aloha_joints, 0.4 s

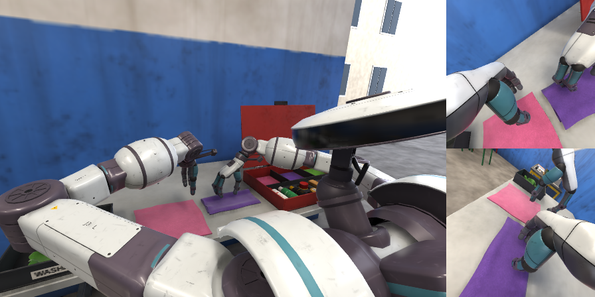R joints 118 41 -78 91 109 -68 -43, 772 -67 872, 0 2 -100, 0 100 2, 55, tips 21 20 153, 30 96 155, 6 96 155. L joints 127 46 -82 111 61 -78 64, 785 115 932, 0 -4 -100, -100 6 0, 65, tips 21 -15 154, 30 -101 155, 6 -100 155. Torso joints 280. Base. Camera -59 343 1361, 87 -40 -28, -41 -91 2
[2.211, 0.808, -1.438, 1.943, 1.070, -1.364, 1.114, 0.55, 0.021, -0.015, 0.154, 0.030, -0.101, 0.155, 0.006, -0.100, 0.155, 2.063, 0.712, -1.357, 1.594, 1.910, -1.195, -0.758, 0.46, 0.021, 0.020, 0.153, 0.030, 0.096, 0.155, 0.006, 0.096, 0.155, 0.280, 0.000, 0.000, 0.000]

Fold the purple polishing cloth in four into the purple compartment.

[2.211, 0.809, -1.438, 1.943, 1.070, -1.363, 1.113, 0.55, 0.021, -0.014, 0.153, 0.030, -0.101, 0.155, 0.006, -0.101, 0.155, 2.043, 0.708, -1.358, 1.588, 1.903, -1.191, -0.781, 0.47, 0.022, 0.020, 0.153, 0.030, 0.096, 0.155, 0.006, 0.096, 0.155, 0.280, 0.000, 0.000, 0.000]
